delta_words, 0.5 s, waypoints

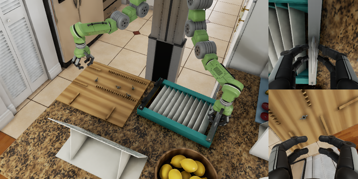R -286 939 1101, 0 100 0, -78 -1 -63, 27, tips 18 -21 130, 18 22 131, -18 22 131, -18 -21 131. L 483 992 739, 1 100 1, 87 0 -50, 22, tips 18 19 145, 18 -19 145, -18 -19 146, -18 19 146. Base. Camera 1053, 2 72 69, 100 -3 0

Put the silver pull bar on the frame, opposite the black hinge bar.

R right 0 close 1t500500500i500500500m500500500r500500500 L down 3 close 15t500483493i500525490m500529486r500472486 B500500500
